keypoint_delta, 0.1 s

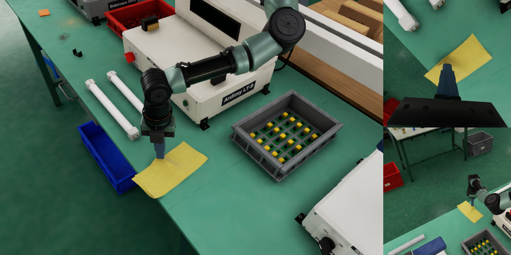R -55 651 476, 1 100 1, 100 -1 -4, 0. Camera 696, 4 75 66, 100 -5 0

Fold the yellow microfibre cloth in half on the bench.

R504505503497500499497500499
